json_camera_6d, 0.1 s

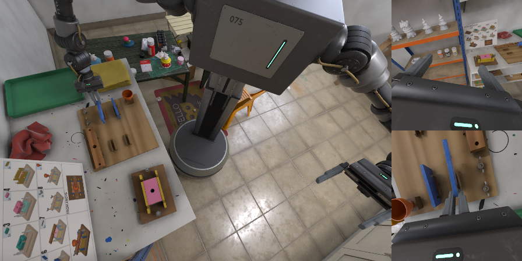R -488 -142 877, 3 74 67, -91 30 -29, 8. L 359 171 434, -90 43 -3, -33 -64 69, 110. Camera 862, 14 -43 -89
{"right": {"position": [-0.488, -0.142, 0.877], "rotation": [0.419, 0.596, -0.685, -0.908, 0.301, -0.293], "gripper": 0.008}, "left": {"position": [0.359, 0.171, 0.434], "rotation": [-0.276, -0.638, -0.719, -0.327, -0.641, 0.694], "gripper": 0.110}}

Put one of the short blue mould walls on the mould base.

{"right": {"position": [-0.451, -0.114, 0.850], "rotation": [0.278, 0.632, -0.724, -0.960, 0.159, -0.231], "gripper": 0.000}, "left": {"position": [0.359, 0.171, 0.434], "rotation": [-0.276, -0.638, -0.719, -0.327, -0.641, 0.694], "gripper": 0.110}}
